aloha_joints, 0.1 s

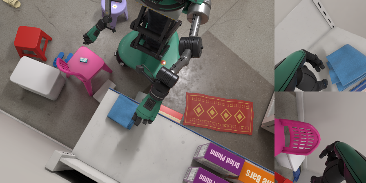R joints -28 36 -17 102 -60 -47 46, 309 -399 578, 21 -76 -61, 96 26 -1, 34, tips 15 13 125, 15 80 126, 7 43 74, -10 40 66, -21 39 60. L joints 101 15 -24 47 32 -88 1, 726 234 1190, 15 -1 -99, -98 12 -15, 26, tips 15 -26 124, 23 -67 125, 6 -67 125, -10 -40 66, -21 -39 60. Torso joints 212. Camera 909 293 2189, -25 -11 -96, -47 88 2
[1.755, 0.263, -0.415, 0.824, 0.551, -1.531, 0.021, 0.27, 0.015, -0.026, 0.124, 0.023, -0.067, 0.125, 0.006, -0.067, 0.125, -0.010, -0.040, 0.066, -0.021, -0.039, 0.060, -0.481, 0.626, -0.289, 1.778, -1.044, -0.823, 0.795, 0.35, 0.015, 0.013, 0.125, 0.015, 0.080, 0.126, 0.007, 0.043, 0.074, -0.010, 0.040, 0.066, -0.021, 0.039, 0.060, 0.212]

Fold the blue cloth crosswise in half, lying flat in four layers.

[1.763, 0.228, -0.426, 0.780, 0.521, -1.435, 0.045, 0.20, 0.015, -0.028, 0.124, 0.023, -0.065, 0.125, 0.006, -0.065, 0.125, -0.010, -0.041, 0.066, -0.021, -0.040, 0.060, -0.481, 0.626, -0.289, 1.778, -1.044, -0.824, 0.795, 0.35, 0.015, 0.013, 0.125, 0.015, 0.081, 0.126, 0.007, 0.043, 0.074, -0.010, 0.040, 0.066, -0.021, 0.039, 0.060, 0.212]
